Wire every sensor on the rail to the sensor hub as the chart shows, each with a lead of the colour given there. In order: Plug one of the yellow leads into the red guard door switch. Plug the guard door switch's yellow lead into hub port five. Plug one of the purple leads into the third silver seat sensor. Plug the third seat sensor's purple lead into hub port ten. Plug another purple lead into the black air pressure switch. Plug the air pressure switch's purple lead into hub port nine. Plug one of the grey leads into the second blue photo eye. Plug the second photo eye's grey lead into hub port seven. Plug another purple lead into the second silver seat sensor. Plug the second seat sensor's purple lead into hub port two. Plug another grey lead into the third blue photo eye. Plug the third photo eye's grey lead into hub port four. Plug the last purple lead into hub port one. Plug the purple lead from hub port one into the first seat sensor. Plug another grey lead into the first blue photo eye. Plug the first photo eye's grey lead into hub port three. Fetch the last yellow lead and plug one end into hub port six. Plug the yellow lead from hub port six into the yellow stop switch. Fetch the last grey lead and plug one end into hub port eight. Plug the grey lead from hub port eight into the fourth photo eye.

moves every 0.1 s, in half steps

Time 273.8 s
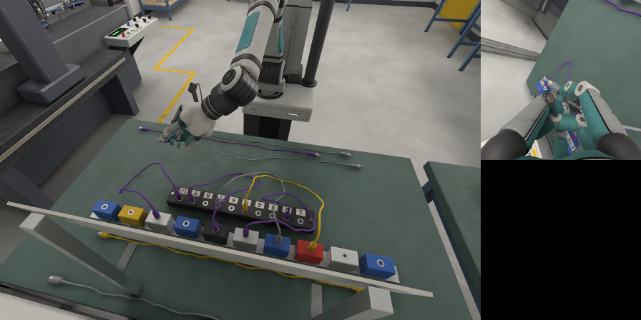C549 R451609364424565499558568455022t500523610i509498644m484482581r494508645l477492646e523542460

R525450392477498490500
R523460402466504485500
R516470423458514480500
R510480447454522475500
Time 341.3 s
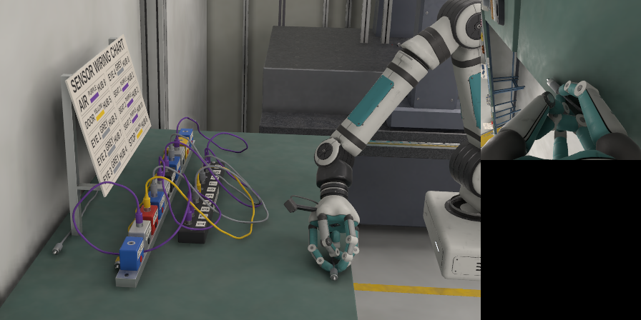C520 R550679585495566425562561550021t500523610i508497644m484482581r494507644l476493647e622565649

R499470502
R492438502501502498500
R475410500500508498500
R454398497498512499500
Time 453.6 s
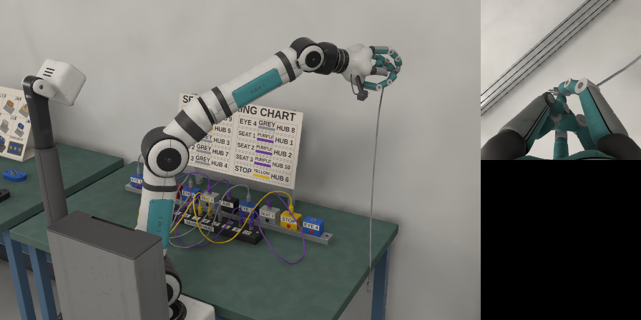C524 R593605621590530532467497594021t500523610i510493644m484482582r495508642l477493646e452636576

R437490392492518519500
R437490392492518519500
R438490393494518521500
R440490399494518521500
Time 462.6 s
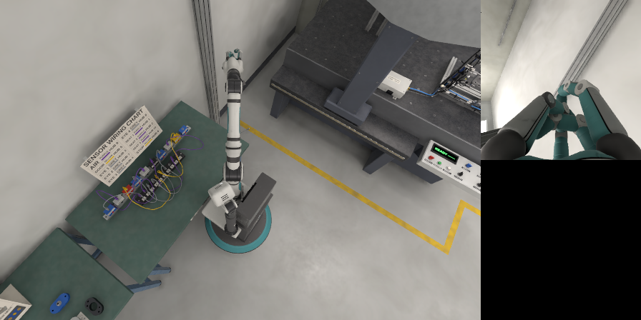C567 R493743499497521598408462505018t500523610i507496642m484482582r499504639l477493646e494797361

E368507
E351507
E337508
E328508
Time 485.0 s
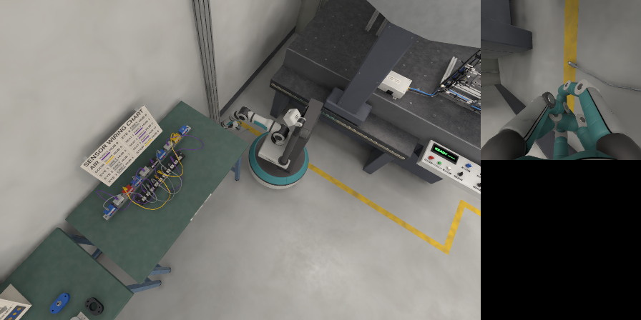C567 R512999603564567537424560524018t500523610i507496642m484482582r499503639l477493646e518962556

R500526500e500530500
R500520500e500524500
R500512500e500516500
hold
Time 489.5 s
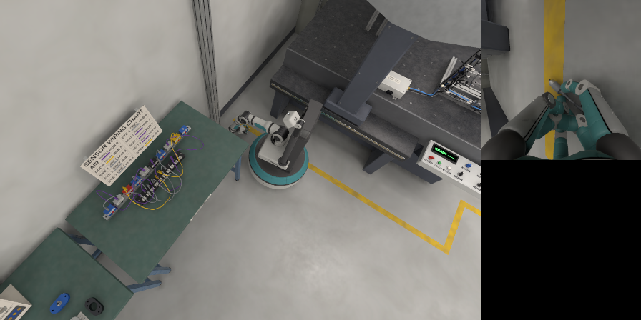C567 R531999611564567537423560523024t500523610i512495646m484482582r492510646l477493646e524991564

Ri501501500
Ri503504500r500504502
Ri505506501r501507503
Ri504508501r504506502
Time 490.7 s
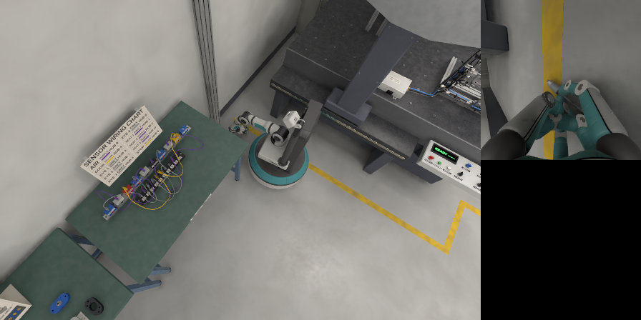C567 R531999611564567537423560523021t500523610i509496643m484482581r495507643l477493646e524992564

hold
hold
hold
R500498500
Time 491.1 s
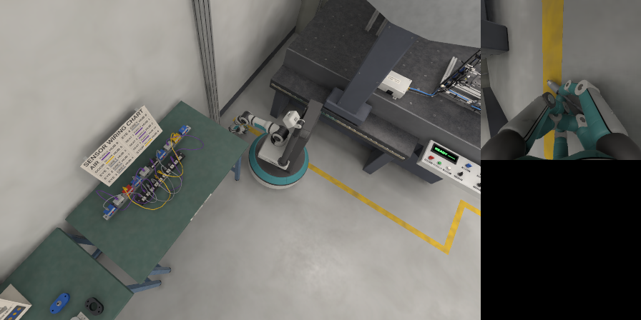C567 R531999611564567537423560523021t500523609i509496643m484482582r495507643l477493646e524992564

R500492500
R500484500e500486500
R500476500e500480500
R500472500e500474500
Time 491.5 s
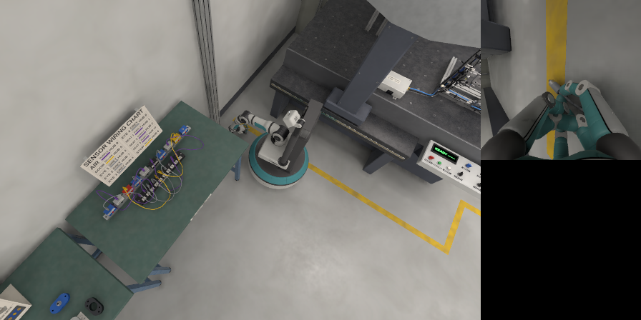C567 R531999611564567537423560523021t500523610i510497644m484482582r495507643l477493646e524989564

R500466500e500468500
R500458500e500460500
R500452500e500454500
R500450500e500452500
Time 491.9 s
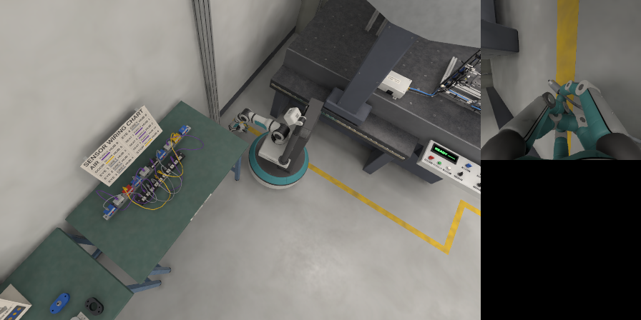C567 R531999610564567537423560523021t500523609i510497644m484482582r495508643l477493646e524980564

R500452500e500456500
R500454500e500456500
R500458500e500462500
R501460502e502462499
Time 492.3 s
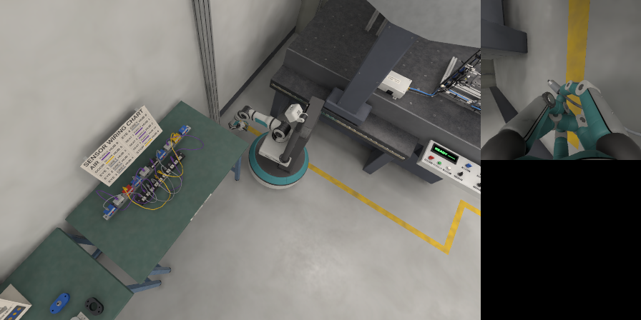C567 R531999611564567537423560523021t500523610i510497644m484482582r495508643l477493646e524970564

R503456500e500458500
R500458500e500460500
R500460500e499464498
R500462500e500466500
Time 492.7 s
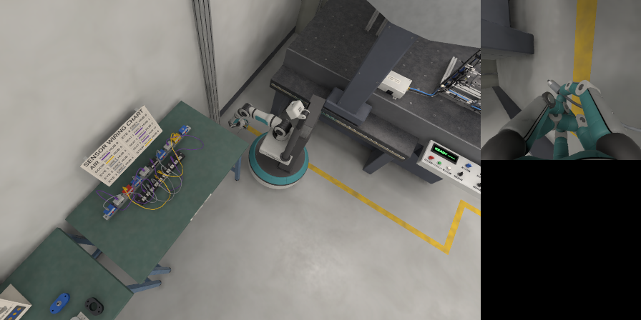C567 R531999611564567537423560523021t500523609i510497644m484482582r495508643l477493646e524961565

R500462500e500464500
R500464500e500468500
R500462500e500466500
R502466499e500468497
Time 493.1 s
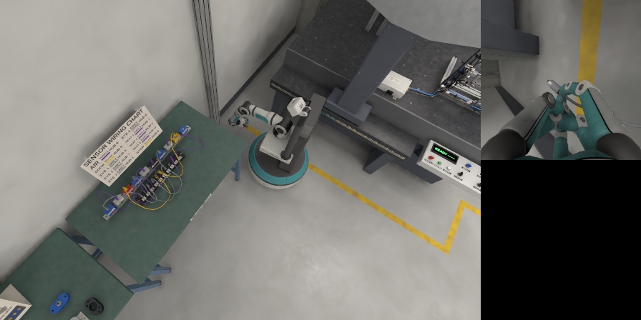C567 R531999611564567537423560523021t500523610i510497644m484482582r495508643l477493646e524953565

R500460500e500464500
R500458500e500460500
R500462500e500466500
R500464500e500466497
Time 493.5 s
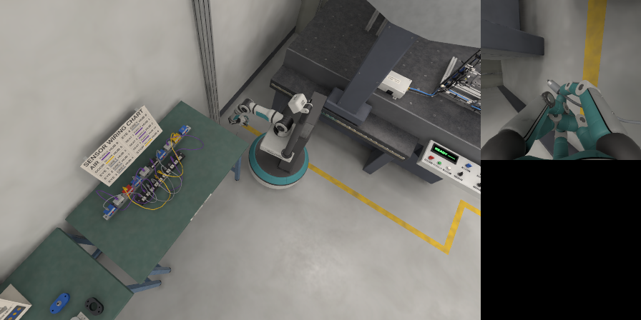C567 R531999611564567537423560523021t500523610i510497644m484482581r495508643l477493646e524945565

R500458500e500460500
R502460499e500462500
R502462499e500466500
R501458502e500462500
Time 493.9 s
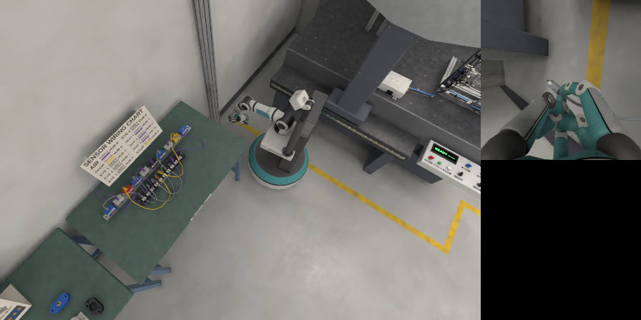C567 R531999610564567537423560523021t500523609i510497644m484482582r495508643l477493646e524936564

R501458502e500462500
R500458500e500460500
R500464500e500466497
R500462500e500466500
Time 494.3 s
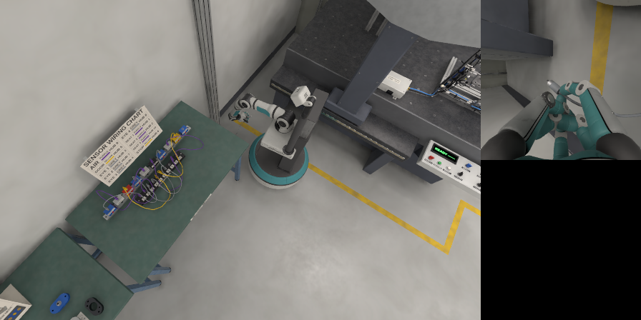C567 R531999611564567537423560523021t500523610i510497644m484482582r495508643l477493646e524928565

R502462499e500464500
R502464499e500466500
R500466500e500468497
R500458500e500462500
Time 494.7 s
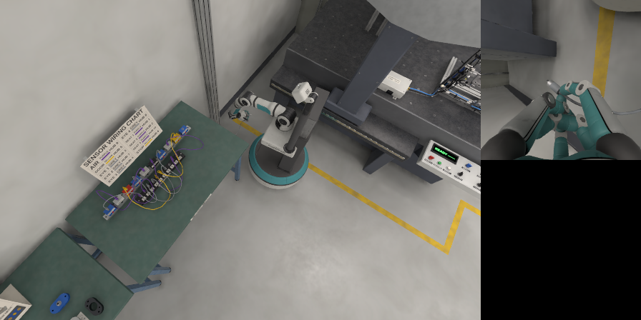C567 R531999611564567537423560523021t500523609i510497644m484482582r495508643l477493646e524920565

R500458500e500460500
R500462500e500466500
R503464500e500466497
R503458500e500460500
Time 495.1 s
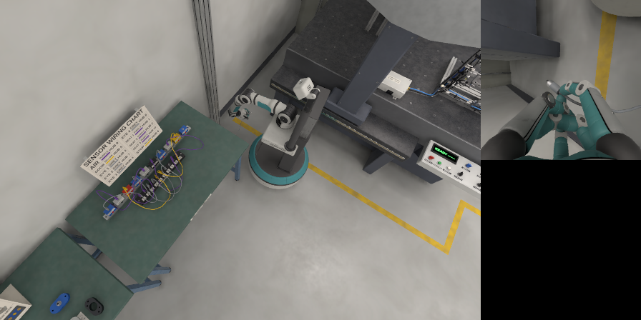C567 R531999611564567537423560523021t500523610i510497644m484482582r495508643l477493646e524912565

R500462500e500464500
R500466500e500470500
R500468500e502472499
R500470500e502474499
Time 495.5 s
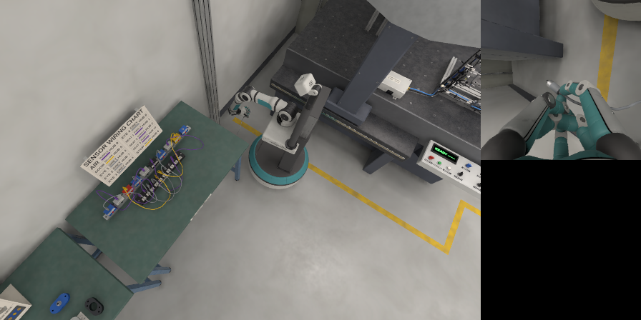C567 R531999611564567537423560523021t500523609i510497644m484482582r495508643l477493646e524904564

R502476499e502480499
R502484499
hold
hold
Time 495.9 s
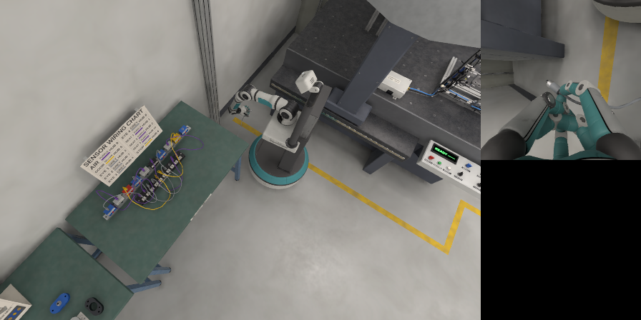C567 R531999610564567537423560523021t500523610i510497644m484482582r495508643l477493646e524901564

hold
R501496502
hold
hold
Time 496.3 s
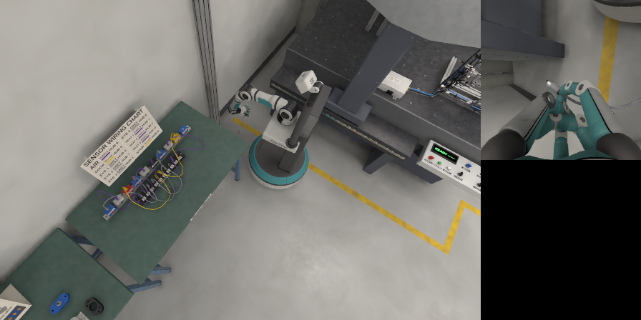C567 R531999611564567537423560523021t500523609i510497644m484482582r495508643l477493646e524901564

hold
hold
R495472489499498498500
R485444476498494497500
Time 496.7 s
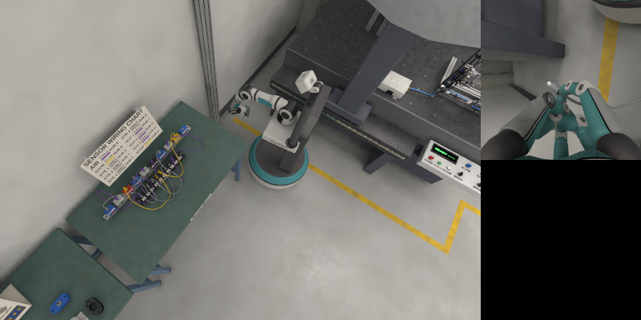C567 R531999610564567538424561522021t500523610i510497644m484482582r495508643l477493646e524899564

R475412464499492496500
R469392456499490496500
R466386455498490497500
R470392458498490497500
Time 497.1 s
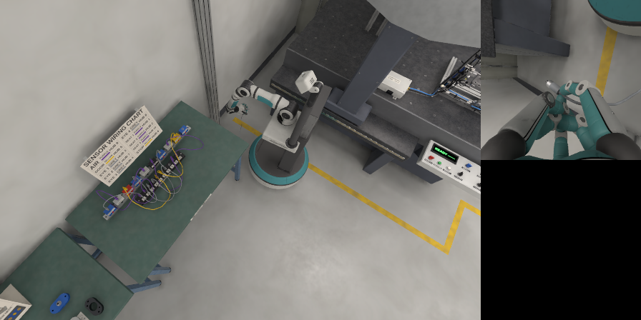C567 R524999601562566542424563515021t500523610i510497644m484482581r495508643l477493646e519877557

R469396460499490498500
R471400462500490500500
R474410467501492502500
R476424473501494502500
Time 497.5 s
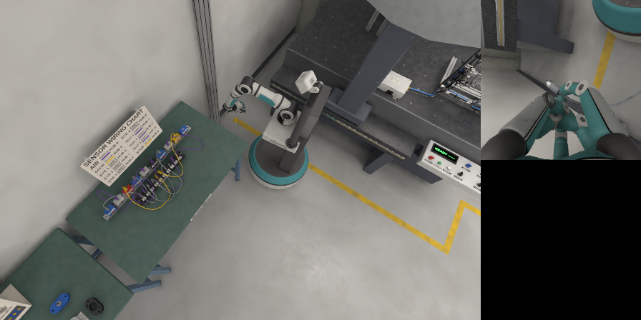C567 R517992593558566547422562509021t500523609i510497644m484482582r495508643l477493646e519858547

R479434478501496502500
R482442481500496503500
R483444483500494503500
R483444483500494503500
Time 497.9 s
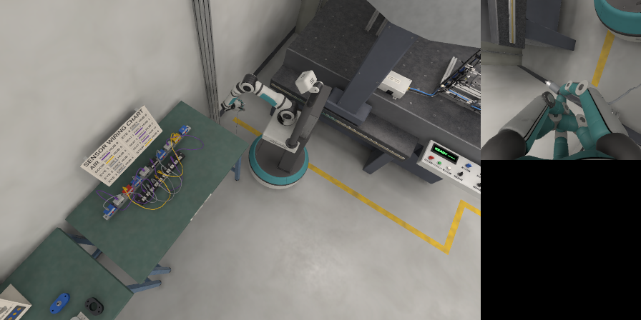C567 R512979588555567550421560506021t500523610i510497644m484482581r495508643l477493646e522846542

R484442484501496504500
R482440486502496506500
R482440488502496506500
R485438489502498506500
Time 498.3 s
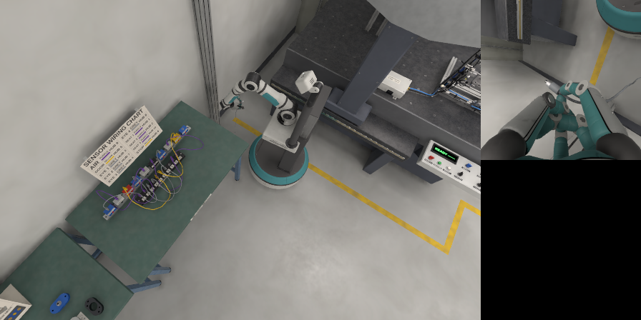C567 R508966585550569552418557504021t500523609i510497644m484482582r495508643l477493646e527836537

R486436490500498507500
R484428492500498510500
R480398492500496514500
R477368492502494516500
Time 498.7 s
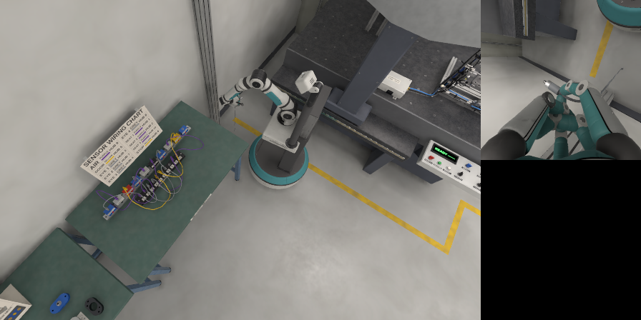C567 R504949583543572554414550502021t500523610i510497644m484482582r495508643l477493646e537823532

R479354495500492517500
R482354498498492518500
R482354503499490520500
R483354504501488519500
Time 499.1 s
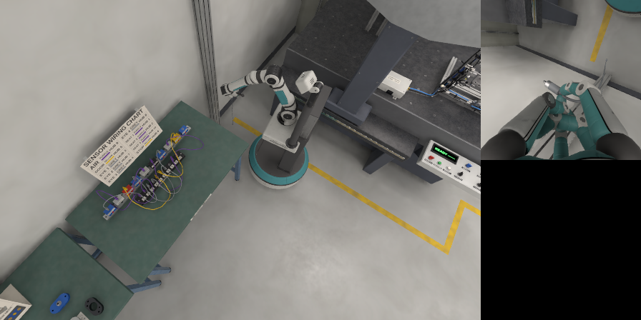C567 R499921582531577556408539497021t500523609i510497644m484482582r495508643l477493646e559807525

R486354505501488519500
R489352505501488522500
R489352505501486522500
R491354504502486520500
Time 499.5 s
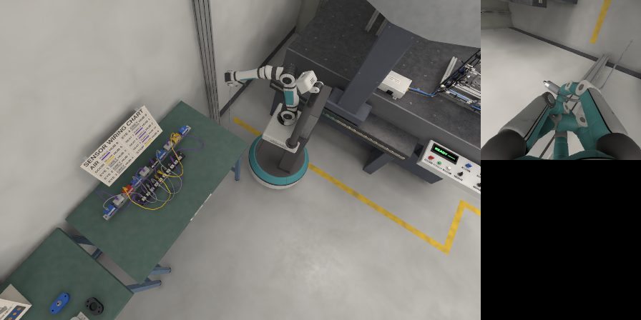C567 R495885583510581558403522486021t500523610i510497644m484482582r495508643l477493646e581800520

R492354503505484521500
R494354502505484521500
R495352503506482518500
R495354503507480517500
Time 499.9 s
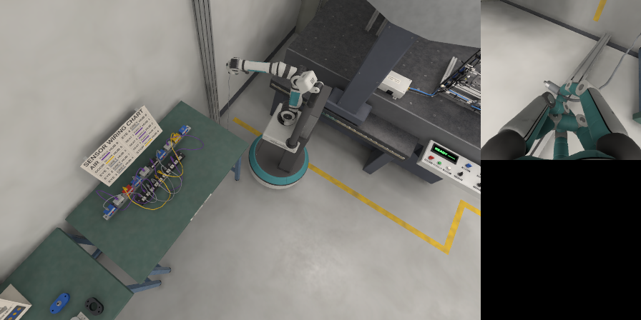C567 R492853583490579561404508474021t500523609i510497644m484482582r495508643l477493646e596798515

R498354504509480516500
R498354504510480515500
R497354502512480516500
R497356502512480516500
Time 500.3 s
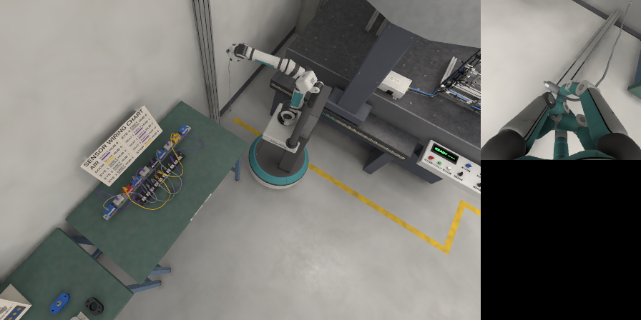C567 R491824584474573563408500461021t500523609i510497644m484482582r495508643l477493646e603798513

R497356500514482517500
R495354496516482518500
R493354490514484520500
R491358484514484520500
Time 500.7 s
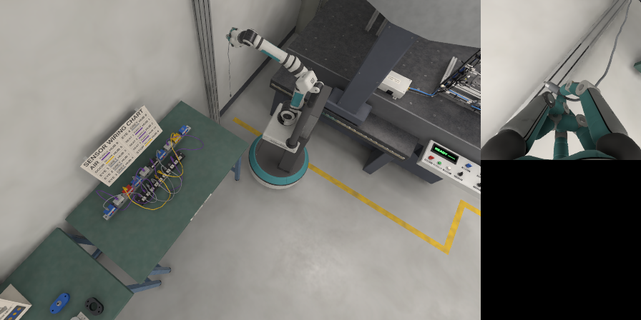C567 R489792583456562565415494448021t500523610i510497644m484482581r495508643l477493646e603798513

R488360476515482521500
R488360469516482523500
R485364459517480524500
R481370449517478524500
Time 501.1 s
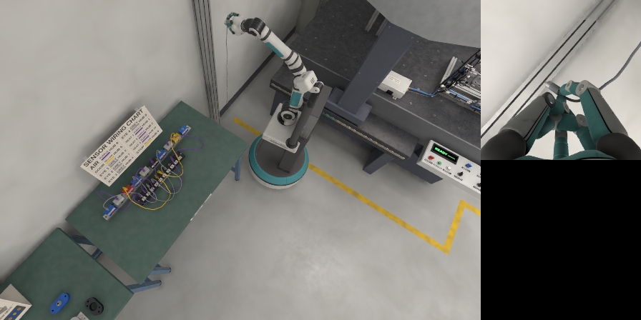C567 R485757575437544564425487435021t500523609i510497644m484482582r495508643l477493646e597798515

R477382430513474522500
R475402420513472518500
R483442446508480511500
R494480482
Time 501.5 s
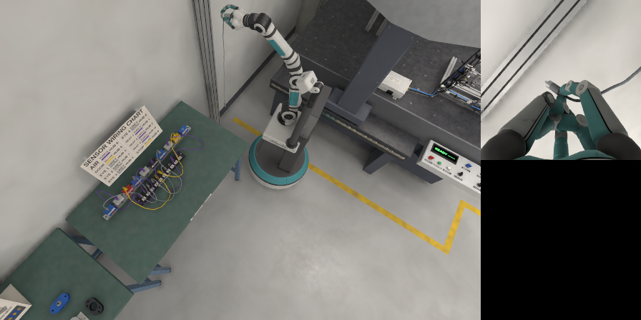C567 R480736560422530555440485422021t500523610i510497644m484482581r495507643l477493646e590798516

hold
hold
hold
R503500500501500502500
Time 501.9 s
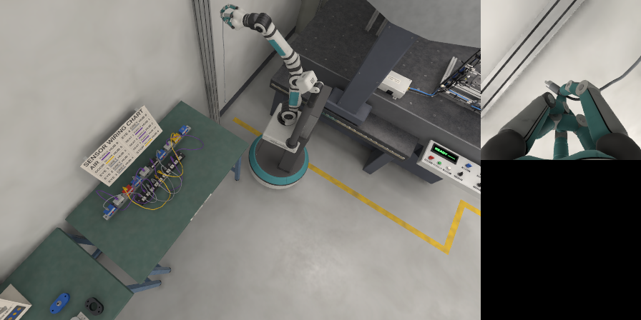C567 R480736560421529554440484421021t500523609i510497644m484482582r495507643l477493646e591798516

R497494485501496502500
R485474437503480505500e498496497
R471462390507468507500
R468470368509462506500
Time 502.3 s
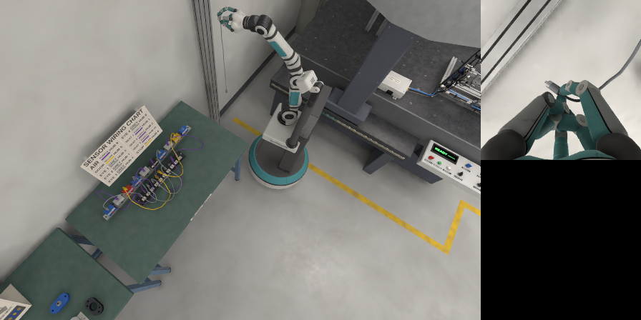C567 R476732547414525544451485414021t500523610i510497644m484482582r495507643l477493646e590798515

R466484365507462503500
R467492371506464501500
R468496383506466501500
R474498401504472502500
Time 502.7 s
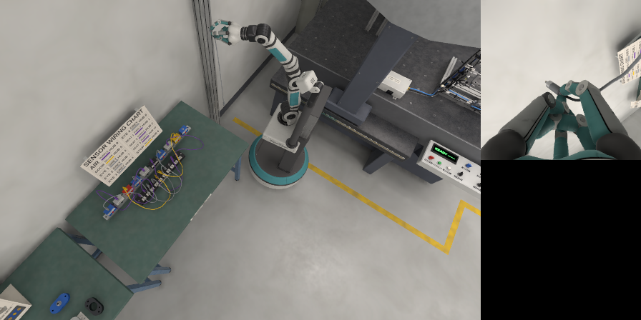C567 R468730518405523522475490404021t500523609i510497644m484482582r495507643l477493646e586798513

R482498422501478502500
R488500445501484502500
R493498466500490503500
R497498485
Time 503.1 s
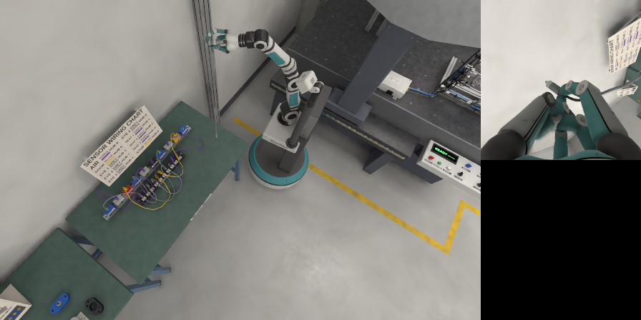C567 R465730504403521511487491401021t500523610i510498644m484482582r495507643l477493646e584798512

R500498497
hold
hold
hold
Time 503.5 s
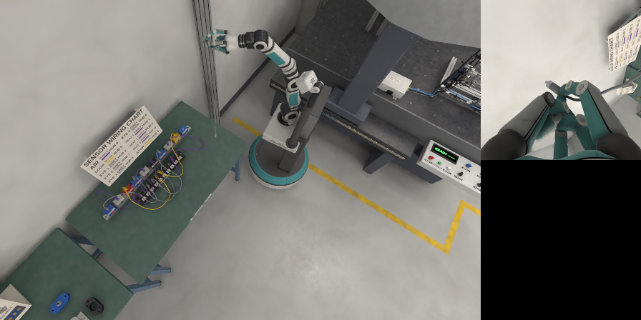C567 R464729503403521510488490401021t500523609i510498644m484482582r495507643l477493646e584798512

hold
R505498504
hold
hold
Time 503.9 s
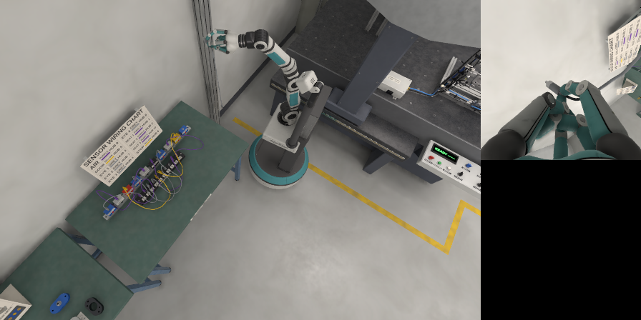C567 R465729504403521510488490401021t500523609i510497644m484482582r495508643l477493646e584798512

hold
hold
hold
B496503498
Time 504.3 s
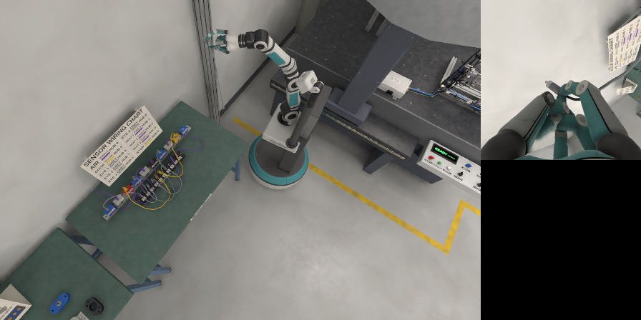C567 R465729504403521510488490401021t500523610i510497644m484482581r495508643l477493646e584798512

B490509495
B482516492
B476521489
B470526487
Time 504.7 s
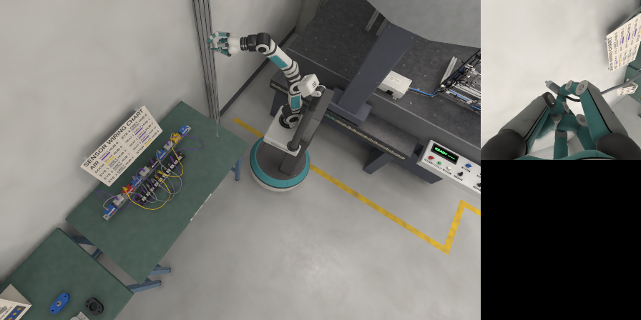C567 R468730498403521512485490402021t500523609i510498644m484482582r495507643l477493646e587798504

B466530485
B462533483
B460535481
B460536481
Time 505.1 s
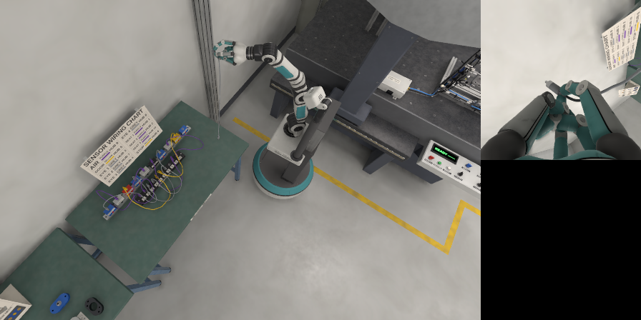C567 R474730487404521517481490402021t500523610i510498644m484482582r495507643l477493646e595798485

B460536482
B461534482
B464532483
B469528485
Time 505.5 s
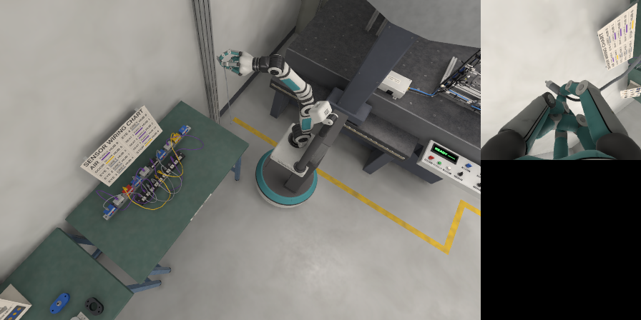C567 R482729471405521523475490404021t500523609i510497644m484482582r495508643l477493646e601798464

B474523488
B479518491
B485513493
B493506496
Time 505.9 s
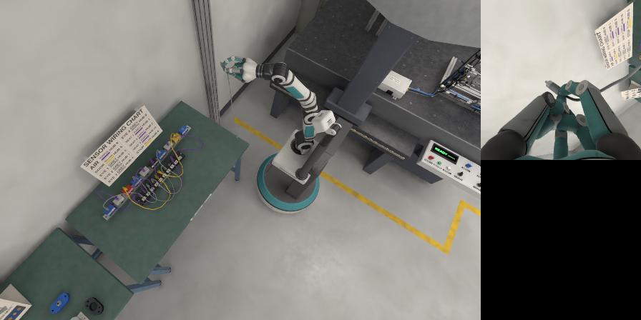C567 R486729463406521526472490404021t500523610i510498644m484482582r495508643l477493646e605798453

B498503499
B500505501
B500510500
B500515500
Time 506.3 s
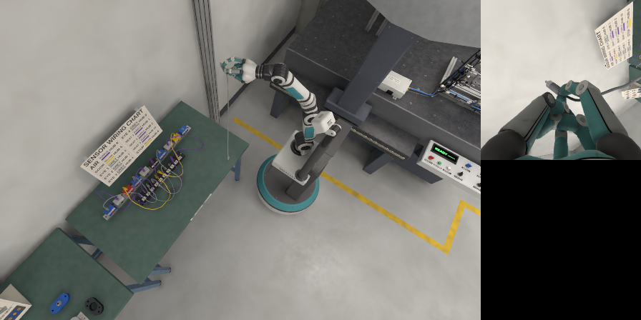C567 R485729462406521526472490405021t500523609i510498644m484482582r495508643l477493646e603798451

B500520500
B500525500
B501530500
B501534500
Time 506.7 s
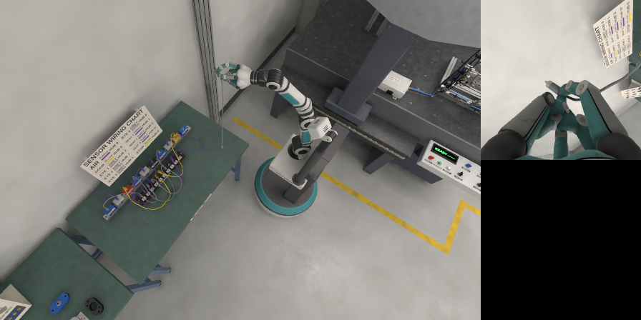C567 R479729455406521526472490404021t500523610i510498644m484482582r495508643l477493646e597798442

B500538500
B500542500
B500546500
B500550500
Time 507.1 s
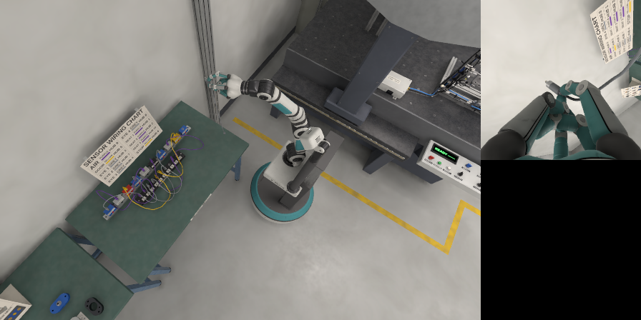C567 R467729439406521526472490404021t500523609i510497644m484482582r495508643l477493646e586798428

B500553500
B501556500
B501558500
B500561500
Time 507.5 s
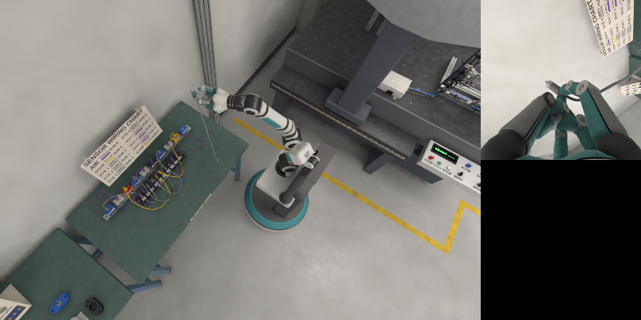C567 R454729422406521526472490404021t500523609i510498644m484482582r495508643l477493646e571798408

B500563500
B501564500
B501565500
B500566500
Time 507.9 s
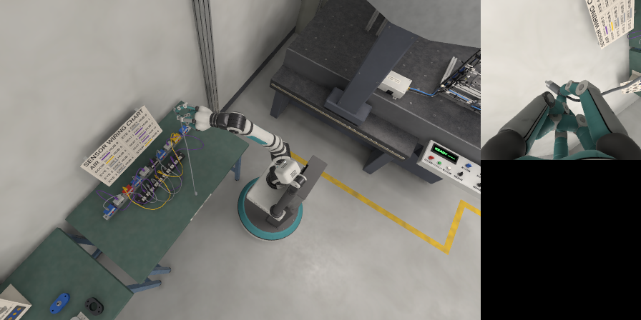C567 R435730397406521526472490404021t500523610i510498644m484482581r495508643l477493646e554798386

B500567500
B500567500
B501566500
B501565500
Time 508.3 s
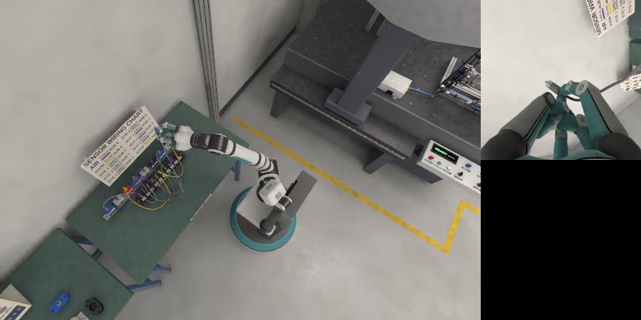C567 R417729373406521526472490404021t500523609i510498644m484482582r495508643l477493646e536798362

B500564500
B500562500
B500561500
B501559500
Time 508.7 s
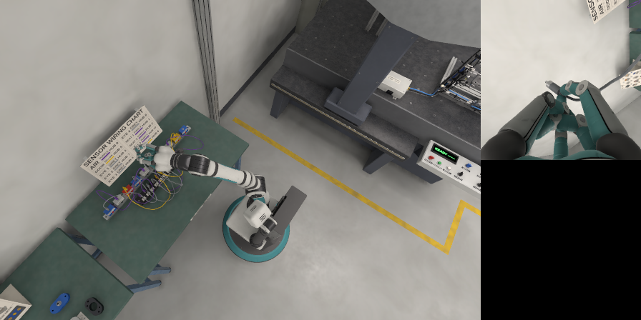C567 R401729351406521526472490405021t500523610i510497644m484482581r495508643l477493646e520798340

B501556500
B500552500
B500549500
R506498503500500500500 B500546500
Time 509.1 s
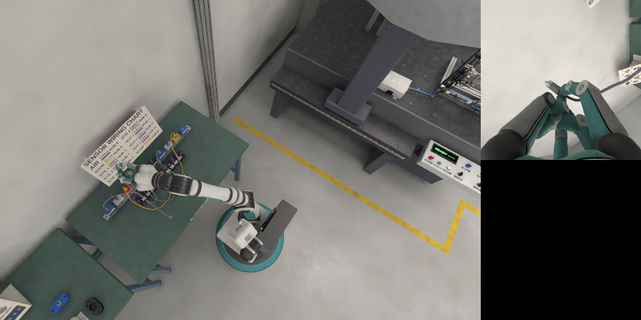C567 R387729332406521526472490405021t500523609i510498644m484482582r495508643l477493646e506798322

B500543500
B500538500
B501534500
B501529500
